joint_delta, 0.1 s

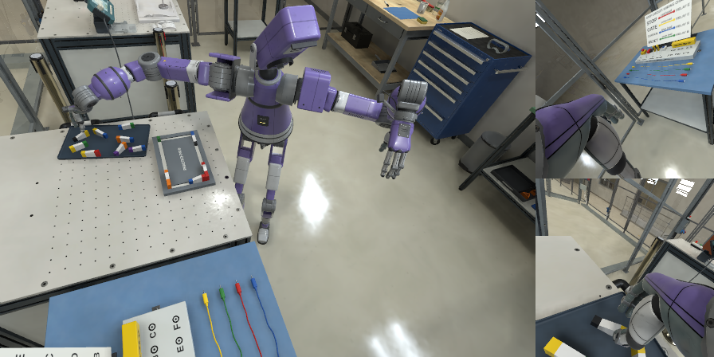R joints 135 102 -123 66 -129 73 -78, 220 -799 67, 15 -8 -99, -55 -83 -1, 27, tips 15 25 125, 24 68 125, 6 68 125, -10 40 66. L joints 42 84 26 108 88 -101 15, 377 442 352, 0 0 -100, -100 0 0, 96, tips 15 12 123, 21 -106 124, 4 -106 125, -13 -107 122. Torso joints 473. Base. Camera 1095 111 978, -66 -3 -75, -17 98 11

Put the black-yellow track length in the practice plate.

R491496487496505483513499t500500500r500500500 L501501501500501499500500 T499 B500500500
